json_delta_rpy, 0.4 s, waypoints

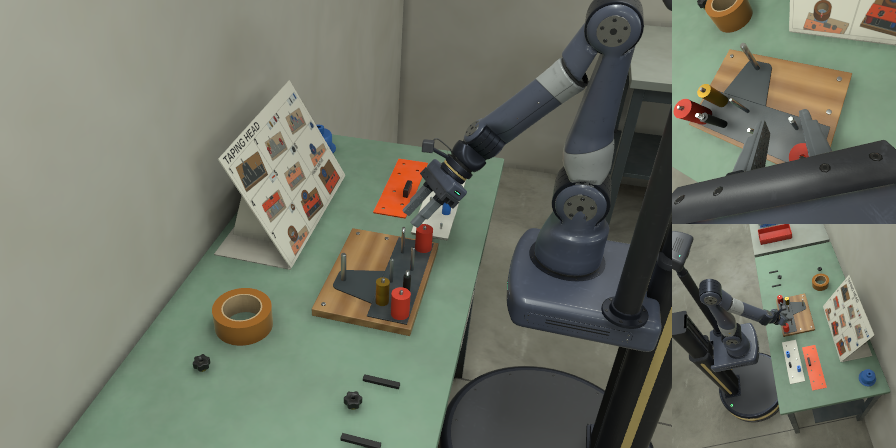R 399 83 128, 56 39 -73, 56 -83 -1, 38. Base. Camera 167 1325 997, 26 -77 -58, -95 -31 -1

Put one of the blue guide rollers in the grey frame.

{"arm": {"position": {"x": -38.6, "y": -152.6, "z": -2.0}, "rotation": {"roll": -0.3, "pitch": 0.1, "yaw": -25.0}}}
